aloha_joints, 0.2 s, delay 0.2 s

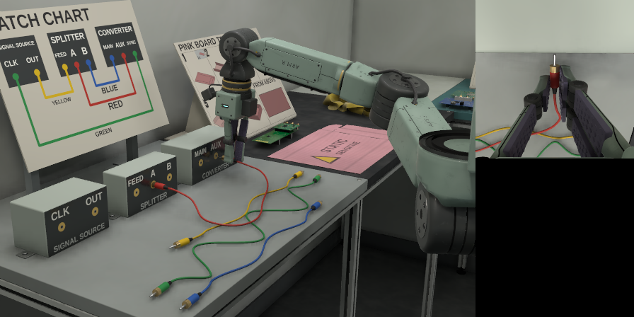R joints 74 102 -82 66 -82 98 6, 721 -399 56, 8 -1 -100, -20 -98 -1, 11. Torso joints 570. Camera 233 886 489, 33 -89 -31, -94 -35 0
[1.290, 1.783, -1.428, 1.158, -1.429, 1.709, 0.105, 0.09, 0.570]

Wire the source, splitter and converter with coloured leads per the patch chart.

[1.191, 1.802, -1.466, 1.005, -1.427, 1.783, 0.048, 0.00, 0.570]
